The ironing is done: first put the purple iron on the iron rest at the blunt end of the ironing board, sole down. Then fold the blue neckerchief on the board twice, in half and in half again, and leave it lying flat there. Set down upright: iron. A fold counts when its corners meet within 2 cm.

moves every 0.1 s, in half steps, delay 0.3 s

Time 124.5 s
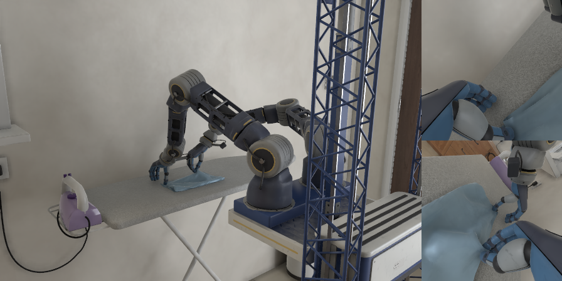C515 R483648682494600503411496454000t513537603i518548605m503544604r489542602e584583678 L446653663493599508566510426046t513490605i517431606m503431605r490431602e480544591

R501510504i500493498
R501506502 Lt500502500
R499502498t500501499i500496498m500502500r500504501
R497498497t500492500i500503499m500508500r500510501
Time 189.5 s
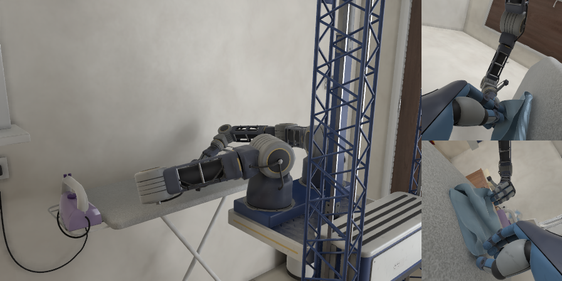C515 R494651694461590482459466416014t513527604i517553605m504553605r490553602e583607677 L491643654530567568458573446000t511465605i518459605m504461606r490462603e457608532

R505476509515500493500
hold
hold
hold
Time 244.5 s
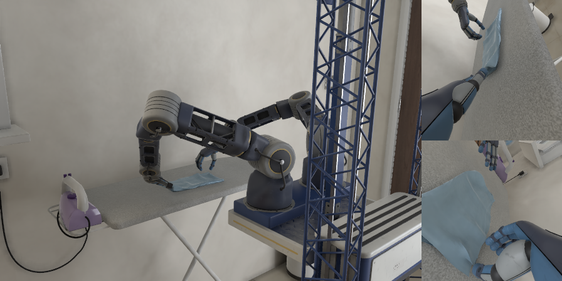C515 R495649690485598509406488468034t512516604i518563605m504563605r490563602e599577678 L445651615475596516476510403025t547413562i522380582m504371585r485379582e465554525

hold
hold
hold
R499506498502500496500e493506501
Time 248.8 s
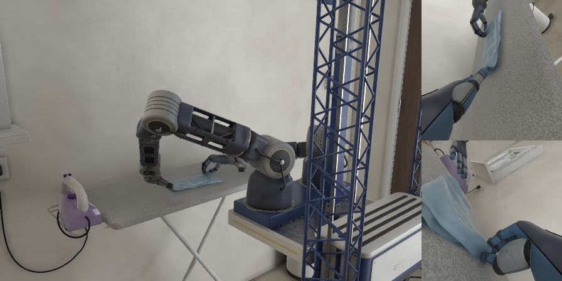C515 R495654690439579503422439486000t513536603i518549605m504548604r490544602e621622671 L445651615475596516476510404025t547413562i522380582m504371585r485379582e465554526

hold
Ri499495499r500499500
Rt500502500
R502498499
R502496499t501503499i500495498
R499494498t501504499i500494498m500499500r500499500
R495492497500500497500t501500500i500497499m500502500r500503500
R490488495502500493500t500492501i500504500m500507501r500509500
R492488496502500490500t500487501i500508500m500510501r500513500
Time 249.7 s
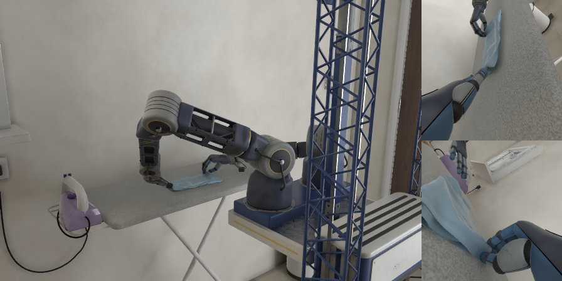C515 R495653690439579503422440486000t513536603i518548605m504546604r490543602e621621671 L445651615475596516476510403025t547413562i522380582m504371585r485379582e465554526

R493490498501500492500t500487501i500509500
R497492500501500492500t500492501r500506500
R500494500501500492500i500502500
R503494503502500493500t500499500
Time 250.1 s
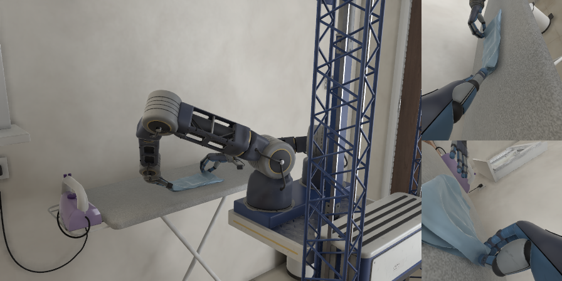C515 R494652690443582504418444485014t513527604i518553605m504554605r490553602e618612675 L445651615475596516476510403025t547413562i522380582m504371585r485379582e465554526

R505496503500500494500
R507496505502500496500
R507494505502500496500
R507492505502498496500
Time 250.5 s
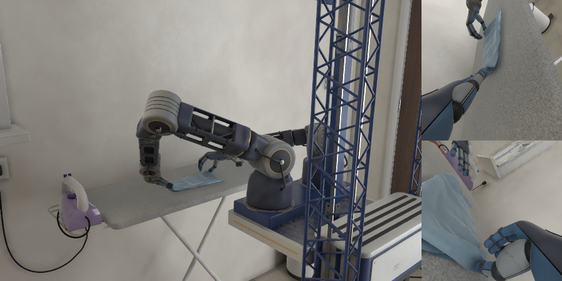C515 R494651690448585504415449485022t513522605i518557605m504556605r490557602e616605676 L445651615475596516476510403025t547413562i522380582m504371585r485379582e465554526

R507488505500496494500
R504484505502492490500
R500482503504488486500
R497484503506484485500
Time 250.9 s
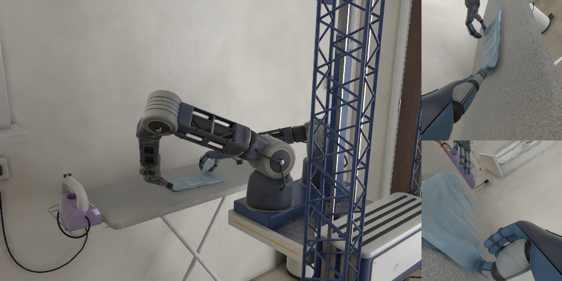C515 R495650691450587505414451484022t513522604i518557605m504556605r490557602e616603677 L445651615475596516476510403025t547413562i522380582m504371585r485379582e465554526

R497486503506482485500
R493490498506480485500
R490490498507476484500
R489492496509472482500
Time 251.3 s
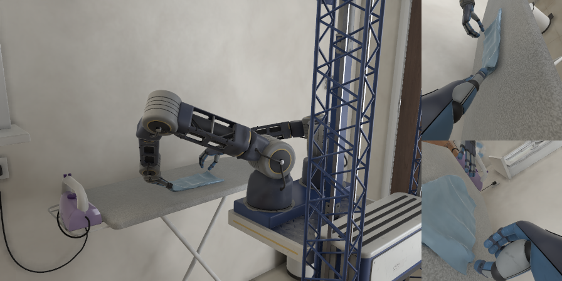C515 R495647693459591503412462473022t513522604i518557605m504556605r490557602e611597678 L445651615475596516476510403025t547413562i522380582m504371585r485379582e465554526

R488494495509472482500
R489496493507478484500e454488502
R493496495505486488500e466492500
R499496498503492495500
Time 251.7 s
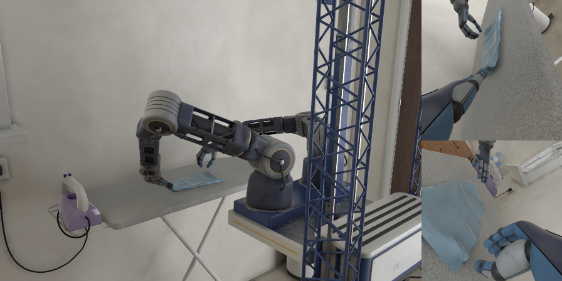C515 R493646692471596501414475455022t513522604i518557605m504556605r490557602e601594679 L445651615475596516476510403025t547413562i522380582m504371585r485379582e465554526

hold
hold
hold
R507500499498500504500t500505500i500495500m500496500r500496500
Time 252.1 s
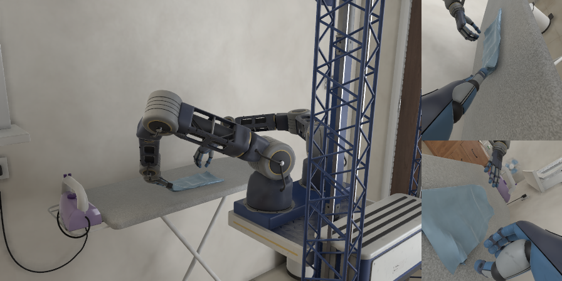C515 R492645692478598502418483446022t513522604i518557605m504556605r490557602e597593679 L445651615475596516476510404025t547413562i522380582m504371585r485379582e466554526

R514502498495500507500t500504500i500498500m500499500
R519504497492500509500t500504500i500496500m500497500r500496500
R519508497493500511500t500503499
R518510500492500512500t500499500i499500500m499500500
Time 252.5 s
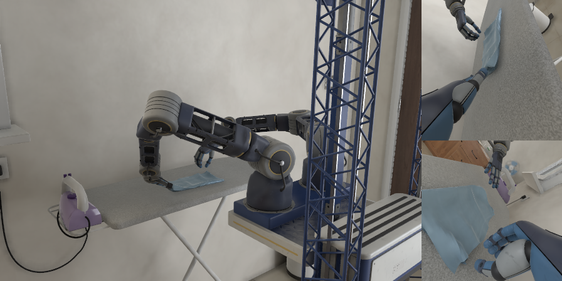C515 R493646692476597501418480446018t513524604i518554605m504554605r490555602e598594679 L445651615475596516476510403025t547413562i522380582m504371585r485379582e465554525

R517510499492500512500t500504499i500498499m500499499
R512512498493500511500t500498501i500499500m500499500
R506514498495500510500t500502500i500498500m500498500
R503514497497500505500t500506498i500496499m500497499
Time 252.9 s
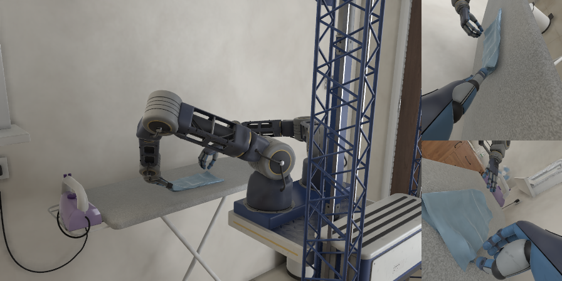C515 R496648691467594495420469448013t513527604i517552605m503553605r490552602e605602678 L445651615475596516476510403025t547413562i522380582m504371585r485379582e465554526

R502510499t499500500i500501500m499500500
R499508498506500492500t500498501m500501501
R497504497513500481500m500501501
R496502495516500473500
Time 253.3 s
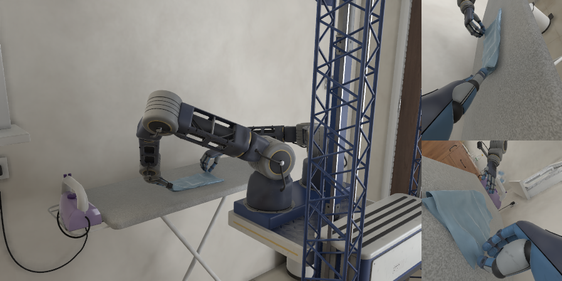C515 R497651691463593492422464449007t513530603i517549604m503551605r490552602e606607678 L445651615475596516476510403025t547413562i522380582m504371585r485379582e465554526

R496502495518500472500
R496500495516500476500
R499500496514500480500
R500500497513500484500e473466499
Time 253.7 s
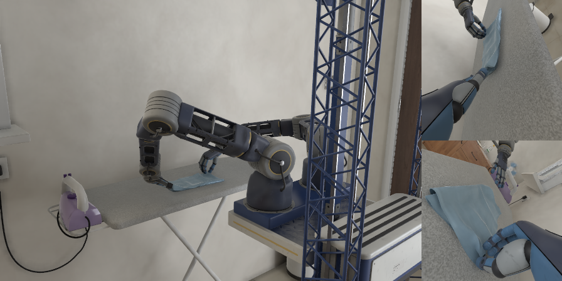C515 R496653691480598503417485446012t513527605i517552605m503552606r490552602e600595679 L445651615475596516476510403025t547413562i522380582m504371585r485379582e465554526

R500500497510500487500
R500500497
R500498497502500496500t500503500i500497501m500497500r500497500
R497498497502500496500t500505499i500499500m500498499r500494500
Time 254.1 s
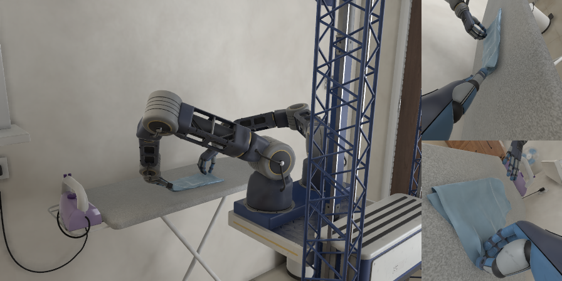C515 R496653691492599511416499445013t513527605i517552605m503552606r490552602e596588679 L445651615475596516476510403025t547413562i522380582m504371585r485379582e466554526

R496500495503500495500t501510497i500496498m500497498r500494500
R495500494505500493500t501513496i500494498m500496499r500495500
R495498494506500492500
Rt500506498m500498500
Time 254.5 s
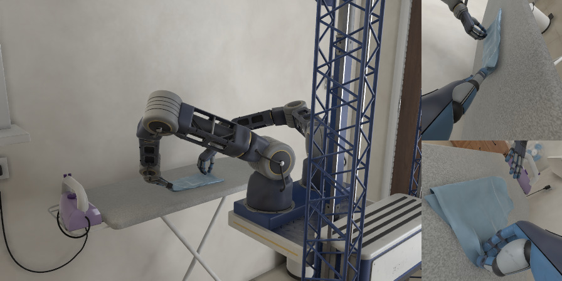C515 R496653690496599514416505445005t513532604i517549605m503549605r489547603e593584679 L445651615475596516476510403025t547413562i522380582m504371585r485379582e466554525

Rm500499500
Rt500506498m500499499r500499500
Ri500496498
R500496497
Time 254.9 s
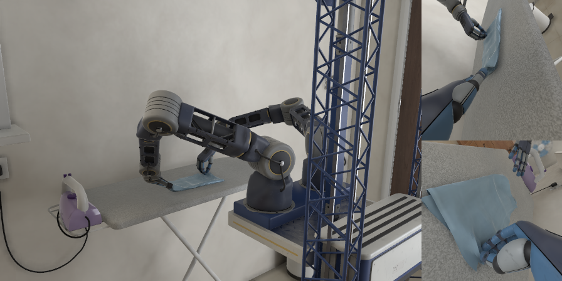C515 R495653690500599516417509445000t513537602i518548605m503545604r489544603e590582678 L445651615475596516476510404025t547413562i522380582m504371585r485379582e466554526

R500492497t501505498m500499500
R500488497
R499486496
R498486494
R496486493
hold
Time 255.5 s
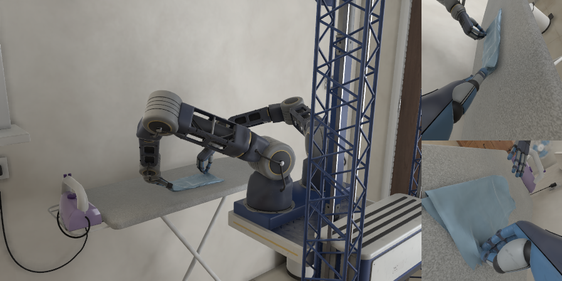C515 R495652690500599516417509445000t513538602i518548604m503545604r490544603e590581678 L445651615475596516476510403025t547413562i522380582m504371585r485379582e466554525

hold
hold
R505502503495500507500
R508508506492500515500
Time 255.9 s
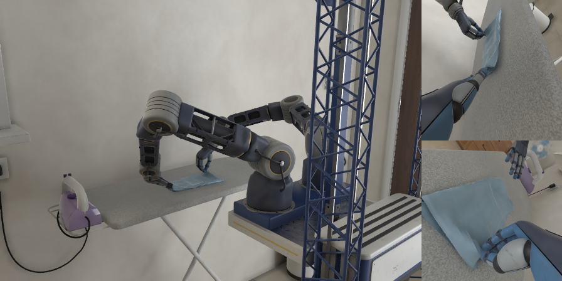C515 R494650689500599516417509445000t513538602i518548604m503545604r490544603e590579678 L445651615475596516476510403025t547413562i522380582m504371585r485379582e466554526

R508512506489500517500
R508512504490500516500
R506510500495500510500
R503506500498500504500
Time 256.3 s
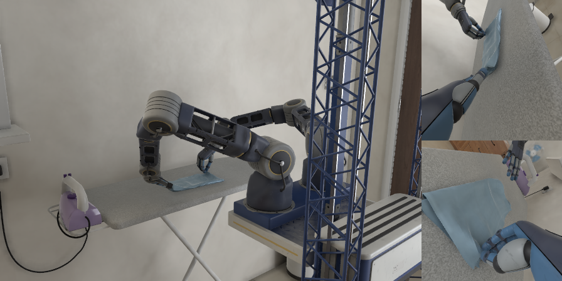C515 R495651690493599512416501445000t513538602i518548604m503545604r490544603e593583678 L445651615475596516476510404025t547413562i522380582m504371585r485379582e466554526

R504504502495500507500t501502499i499497499m500501500r500501500
R508502504492500509500t500494501i500501500m500505501r500506500e517532501
R508500504497500505500t500489502i500504501m500507501r500508500e514522501
R507500502t500489502r500507500
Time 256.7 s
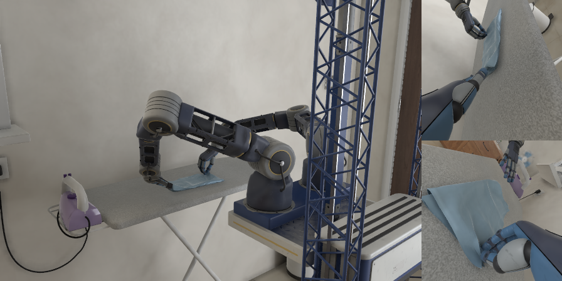C515 R495653690486599508417493445000t513538602i518548604m503545604r490544603e596589679 L445651615475596516476510403025t547413562i522380582m504371585r485379582e466554525

R506498500502500499500t500491502i500503501
R503500500t500492502i500503501
hold
R502500499t500494501
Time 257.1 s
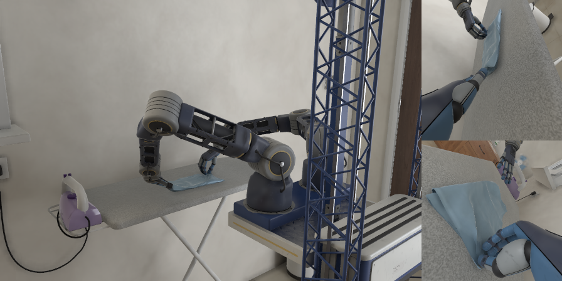C515 R496653691483598506417489445010t512529604i518551605m503552605r489552603e599593679 L445651615475596516476510403025t547413562i522380582m504371585r485379582e466554525

Rt500494501
R503496500
R503494500
R503490500i500499500
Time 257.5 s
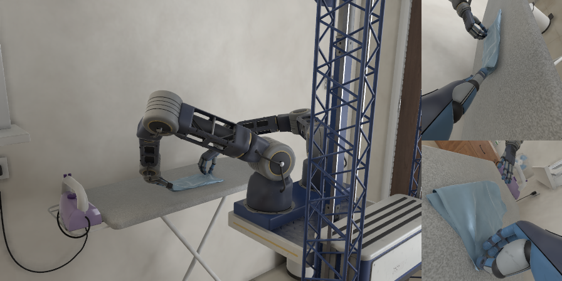C515 R496653691484598506417489445013t512527604i518553606m503552605r489552603e599593679 L445651615475596516476510404025t547413562i522380582m504371585r485379582e466554526

R504486499503500503500t501500500
R504484499507502505500t500503499
R506484500507502505500t500504499
R508486501505500506500
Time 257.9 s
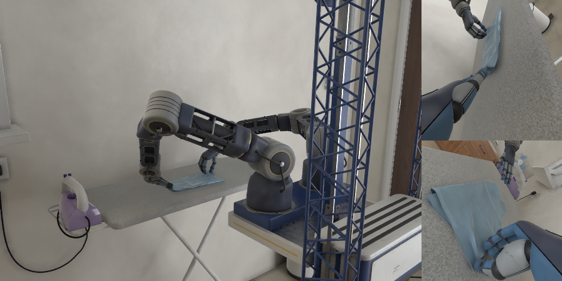C515 R497652691483598506417489445018t512522605i518553606m503552605r489552603e599592679 L445651615475596516476510403025t547413562i522380582m504371585r485379582e466554526

R507488502505500506500t500502500
R507490502505500503500
hold
hold
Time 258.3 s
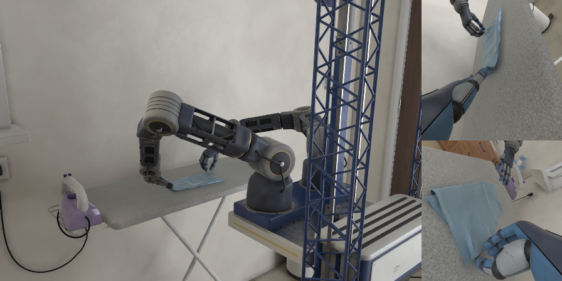C515 R498649692479597511417488446013t513526604i518552606m503552605r489552603e604590679 L445651615475596516476510403025t547413562i522380582m504371585r485379582e466554526

R502498499
hold
R502498499500502500500
R502498496500506503500 L504496505
R503498495500512506500 L509494511
R505498493501518507500 L514494517
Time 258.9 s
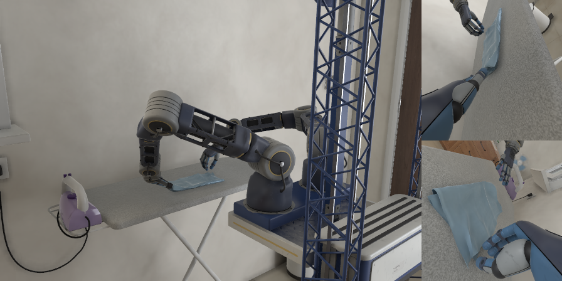C515 R498648692479597512417489445013t513527604i518552606m503552605r489552603e604589679 L445651615475596516476510403025t547413562i522380582m504371585r485379582e466554526

R506500492501522507500 L517492520
R506502492501524507500 L519492526
R505504493501524507500 L523492530
R505504493501524507500 L526492533
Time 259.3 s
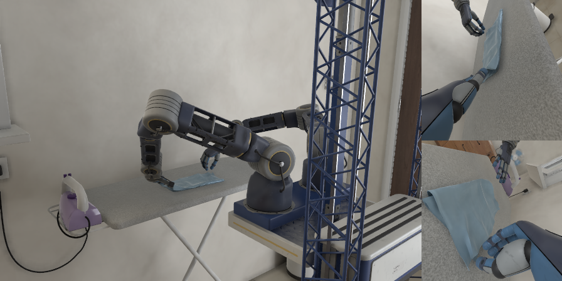C515 R499648691477596514413486453013t513527604i518552606m503552605r489552603e607587678 L446651617475596516476510403025t547413562i522380582m504371585r485379582e466553527

R504504492501524507500 L527492538
R504506492499524508500e439394478 L528494539
R503506495499522508500e419392472 L527494538
R503504497500514506500 L527496538
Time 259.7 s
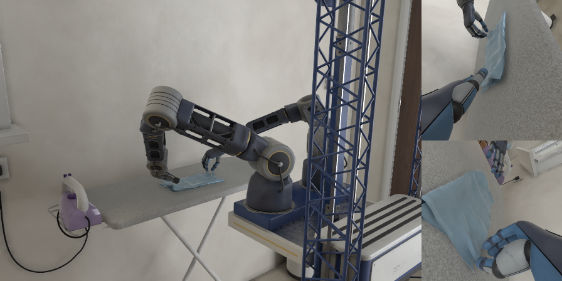C515 R500650690474595520406480472013t513527604i518552606m503552605r489552603e605571676 L452649625475596516476510403025t547413562i522380582m504371585r485379582e465551535

R503508500 L528498539
R502510499 L528496539
R500508500 L527498538
R502506499 L527500538
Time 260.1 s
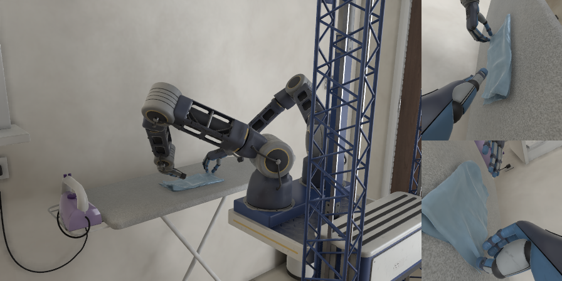C515 R500651689473593523404476484013t513527604i518552606m503552605r489552603e594557672 L457649633476596516476510403025t547413562i522380582m504371585r485379582e464550542

R502504499 L527500538
R502504499 L527502538
Rt500502500i500496499m500497500r500497500 L529502538
R499506498500500503500t501503499m500499500r500494500 L528502536
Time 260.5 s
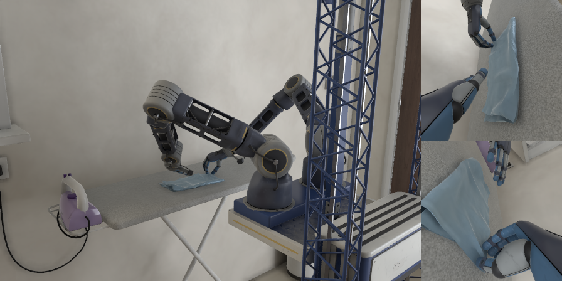C515 R500653690473593523404476484012t513527604i518552606m503552605r489552603e593557672 L462648642475596516476510403025t547413562i522380582m504371585r485379582e464550551

R497506497500500506500t501507498i500494498m500499499 L526502533e500510534
R496504495500500503500t502509497i500494498m500498499r500496499 L525504529
R495502497499500498500 L523502525
R497500497500500497500r500499500 L520502520
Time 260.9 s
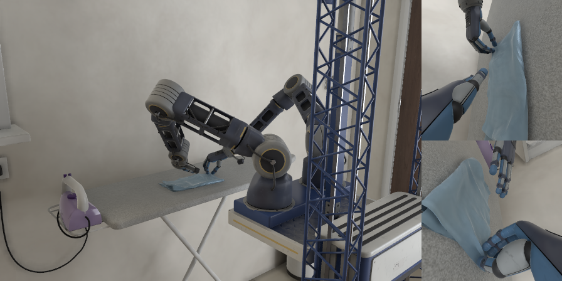C515 R500653690472593523404475484008t512530604i518549605m503550605r489550603e593558672 L468649650475596516476510403025t547413562i522380582m504371585r485379582e465550560

R500500497t501503499 L516502516
Rt501504499r500499500 L515502511
L511500507
R500498497i499497499 L505500503
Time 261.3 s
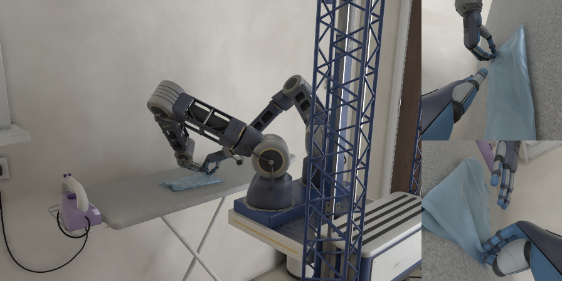C515 R499654689472593523404475485000t513535602i518546604m503548604r489546602e591557672 L473651657475596516476510404025t547413562i522380582m504371585r485379582e465552567

R500494497m500499500
R499490496t501503499 L502498499
R497488497t501499501i500499500m500501501r500499500
R495488494
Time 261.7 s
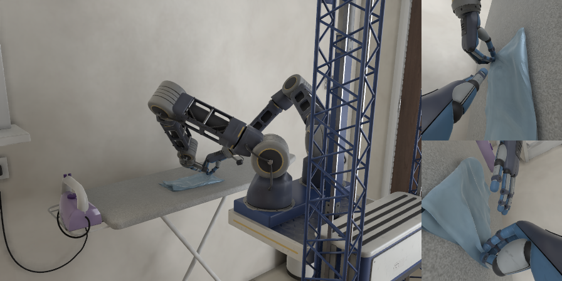C515 R499654689472593523404475485000t513535602i518546604m503548604r489545602e591557672 L475651658475596516476510403025t547413562i522380582m504371585r485379582e465552569

R495488494
Rr500499500
R500496497t500501500i500499500m500499500
hold
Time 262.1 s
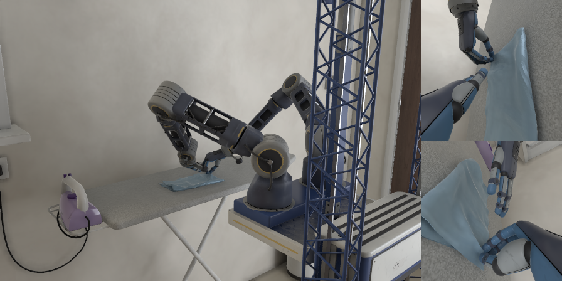C515 R498652689472593523404475484001t513534603i517546604m503549605r489544602e591555671 L475651658475596516476510403025t547413562i522380582m504371585r485379582e465552569

hold
Ri500498500r500499500
hold
Rt500502500m500499500
hold
Rt500502499i500498499r500499500
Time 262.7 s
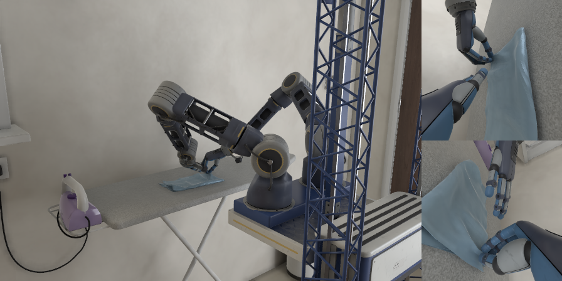C515 R498651688472593523404475485000t513534603i517545605m503548605r489543602e590555671 L475651658475596516476510403025t547413562i522380582m504371585r485379582e465552569

Rt500502499m500499500
Rr500499500
hold
hold
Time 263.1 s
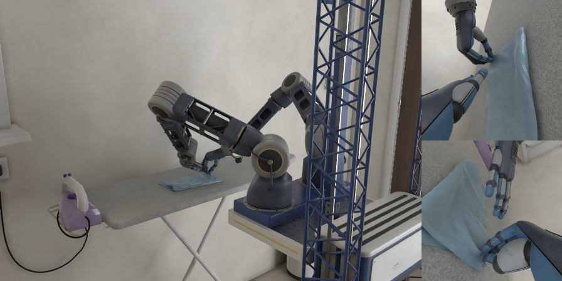C515 R498651688472593523404475485000t513534603i518545605m503547605r489542602e590555671 L475651658475596516476510403025t547413562i522380582m504371585r485379582e465552569

hold
hold
Ri500498500
hold
hold
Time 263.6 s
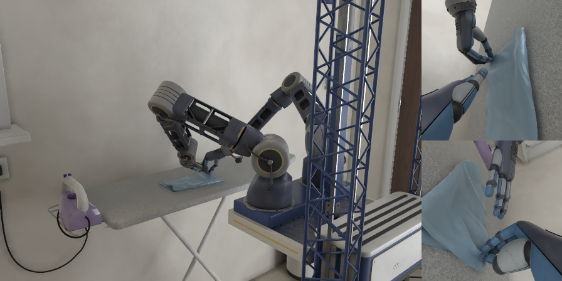C515 R498651688472593523404475485000t513535603i518545605m503546605r489541602e590555671 L475651658475596516476510403025t547413562i522380582m504371585r485379582e465552569

hold
L507502502
L512504505
L516508510
L517514511
L516518510
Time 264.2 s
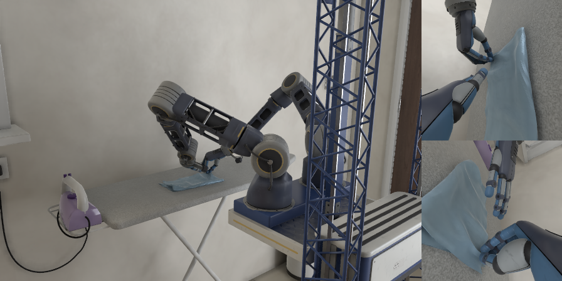C515 R498651688472593523404475485000t513535603i518544605m503546605r489541602e590555671 L476652659475596516476510404025t547413562i522380582m504371585r485379582e465553570

L514518507
L512520505
L511522504
R497498497500496500500 L507518502
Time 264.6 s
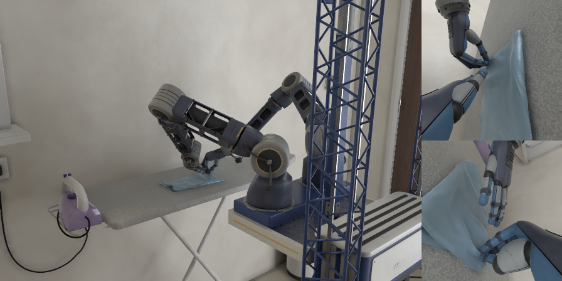C515 R498651688472593523404475485000t513535603i518544605m503546605r489541602e590555671 L479655661475596516476510403025t547413562i522380582m504371585r485379582e465556573

R496500495498492501500 L502512499
R496502493498488501500 L502508499
R496500493501486502500 L502504499
R495500494500486500500
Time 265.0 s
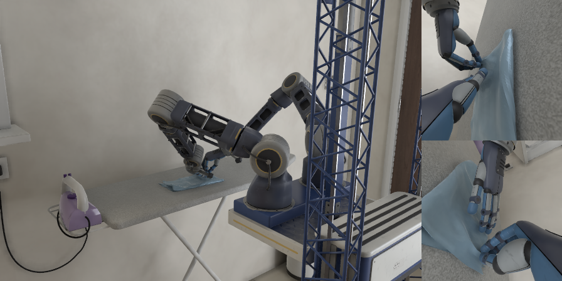C515 R497651688472593523405475483000t513535603i518544605m503546605r489541602e593558673 L481660662475596516476510403025t547413562i522380582m504371585r485379582e464561575

R495500497499486498500
R496498498500488497500
R495498497499486496500t500502500i500498499
R492502494501484492500
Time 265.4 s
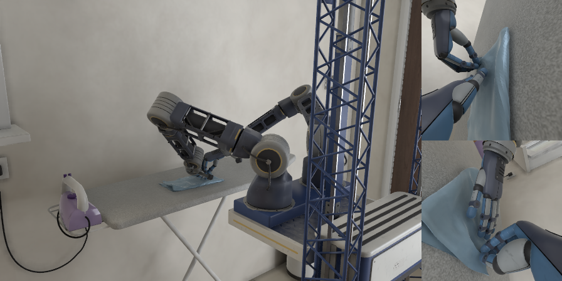C515 R496652687470593519407475473000t513535603i518544605m503546605r489541602e606579678 L481661662475596516476510403025t547413562i522379581m504371585r485379582e463561575

R492506491501482489500 L500500500
R492502491502486487500m500499500r500499500 Li501501501
R496500495502494490500
R497500497503498495500e490498501
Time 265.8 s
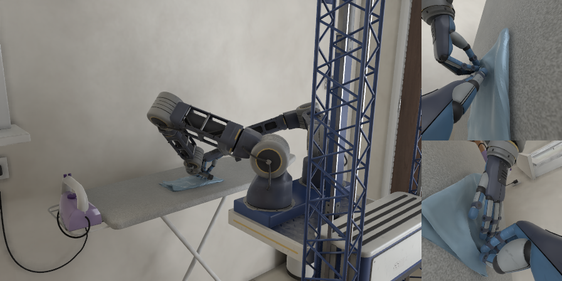C515 R495652687472595516409479464000t512535604i518544605m503546605r489541602e607587679 L481661662475596516476510404025t547413562i522379581m504371585r485379582e463562575

hold
Rt501502499
R502498499
hold
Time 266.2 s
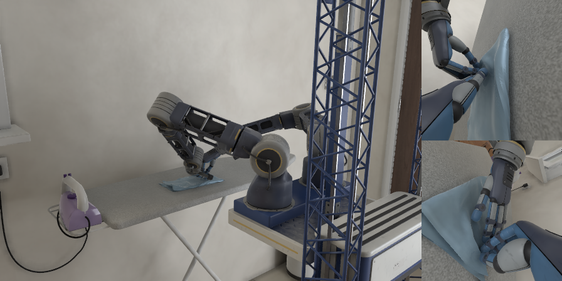C515 R493653686477596516410486458000t512535604i518544605m503546605r489540602e603588679 L481661662476596516476510404025t547413562i522379581m504371585r485379582e463562575

hold
R500498497497500503500
R499498498494500505500
R499500498492498506500
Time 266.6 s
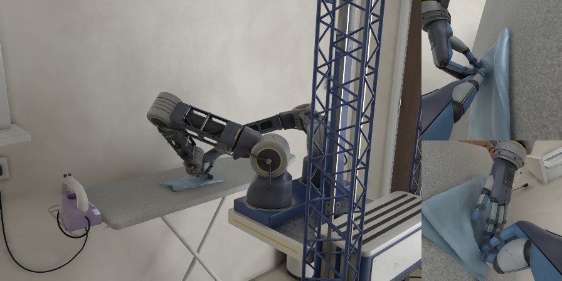C515 R493653686477596516410486458000t512536603i518544605m503545605r489540602e603588679 L481661662476596516476510404025t547413562i522379581m504371585r485379582e463562575

R499500498490498506500 Li501501501
R500502500486498509500
R500504500483498511500
R501504502482498507500t501503500i499498500
